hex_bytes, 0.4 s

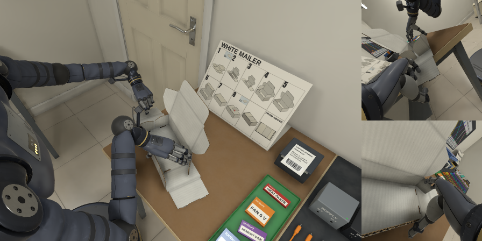R -41 716 457, 16 99 -1, 98 -16 -9, 96, tips 15 -29 113, 21 118 116, 3 127 112, -12 115 117, -28 112 96. L -166 777 745, 19 92 -33, -46 38 80, 30, tips 15 -16 114, 16 -78 112, 6 -44 74, -10 -40 66, -21 -39 59. Base. Camera 1569, 1 75 67, 100 -1 0

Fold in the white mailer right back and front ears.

8008008008008008000008008008008008008008008008008008008008008008008196BC87580C80F7F7E3580B78B79980C8637BD8007FF7E78038077EB8048007F3800800800
